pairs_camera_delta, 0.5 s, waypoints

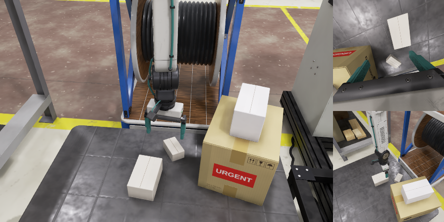R -4 74 938, 0 79 62, -97 -15 20, 110. Camera 1049, 0 -79 -62

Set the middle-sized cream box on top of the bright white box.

position x=-79 y=+150 z=+97 rotation rx=+0.1 ry=-2.2 rz=-1.5
